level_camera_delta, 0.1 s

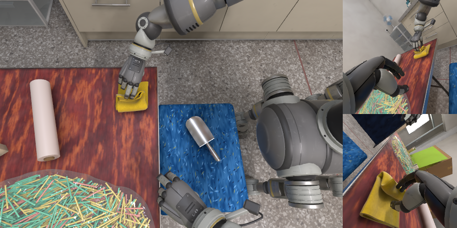R -104 583 302, -32 93 -19, -15 -25 -96, 31, tips 13 18 104, 20 61 105, 5 60 105, -8 34 56, -18 33 50. L 22 479 13, -25 94 23, 69 34 -64, 22, tips 13 -22 105, 20 -56 105, 5 -57 105, -8 -34 55, -18 -32 50. Camera 1194, 4 93 36, 100 -4 0

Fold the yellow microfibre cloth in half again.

R500492506500500500501t500500500i500500500m500500500r500500499l500500500 L500500500t500500500i500500500m500500500r500500500l501500499
